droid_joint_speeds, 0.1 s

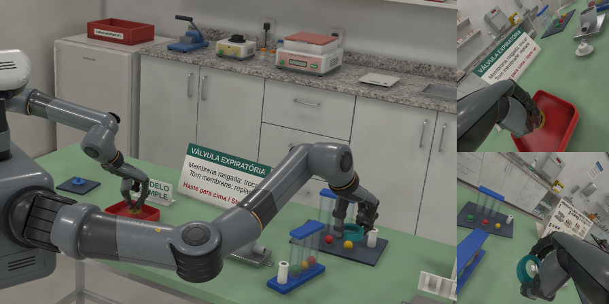R joints 62 70 -37 76 71 -74 19, 703 -437 189, 0 0 -100, 100 -5 0, 49, tips 15 12 123, 26 78 125, 6 78 125, -14 42 57. L joints 73 89 -71 127 -114 58 -121, 486 173 47, 0 0 -100, -99 10 0, 2, tips 17 -38 123, 24 -54 124, 6 -58 124, -14 -42 57. Torso joints 529. Base. Camera -359 -1312 859, 58 74 -35, 80 -60 7

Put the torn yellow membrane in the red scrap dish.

[0.00, 0.00, 0.00, 0.00, 0.00, 0.00, 0.00, 0.64, 0.000, 0.000, 0.000, 0.000, 0.000, 0.000, 0.000, 0.000, 0.000, 0.000, 0.000, 0.000, -0.10, -0.08, -0.05, -0.02, -0.18, -0.06, 0.09, 1.00, 0.009, -0.012, -0.003, 0.000, 0.000, 0.000, 0.000, 0.000, 0.000, 0.000, 0.000, 0.000, 0.000, 0.000, 0.000, 0.00]
